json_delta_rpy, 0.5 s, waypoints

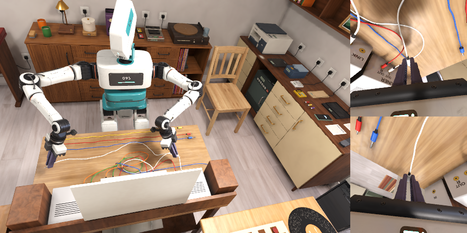R 534 -423 86, 20 -37 -91, 87 48 -1, 11. L 561 250 89, 20 37 -91, -87 50 1, 10. Base. Camera 1222 -79 1151, -65 27 -71, 23 96 16

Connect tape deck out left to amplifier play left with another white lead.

{"right": {"position": {"x": 61.8, "y": 44.7, "z": 2.2}, "rotation": {"roll": 0.4, "pitch": -0.2, "yaw": 33.1}, "grip": 0.00}, "left": {"position": {"x": 26.9, "y": -152.4, "z": -0.7}, "rotation": {"roll": 0.1, "pitch": -0.2, "yaw": -32.8}, "grip": 0.00}}
